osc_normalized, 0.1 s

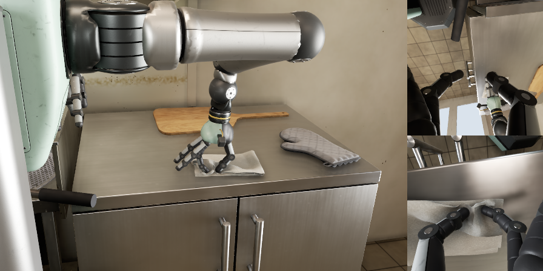R 381 -486 19, 0 9 -100, 5 99 9, 18, tips 0 -18 143, 23 101 131, 0 17 146, -23 102 130. L 289 -145 249, 13 -21 -97, 97 -16 16, 36, tips 0 28 145, 23 -102 130, 0 -26 147, -23 -103 129. Camera -601 -224 521, 91 -21 -37, -22 -97 2

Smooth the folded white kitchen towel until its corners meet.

[0.000, 0.017, 0.003, -0.019, -0.001, 0.000, -0.04, 0.000, -0.029, -0.006, 0.000, 0.000, 0.000, 0.000, 0.026, -0.002, 0.000, 0.000, 0.000, 0.000, 0.001, 0.000, 0.000, 0.000, 0.000, 0.43, 0.000, 0.000, 0.000, 0.000, 0.000, 0.000, 0.000, 0.000, 0.000, 0.000, 0.000, 0.000]
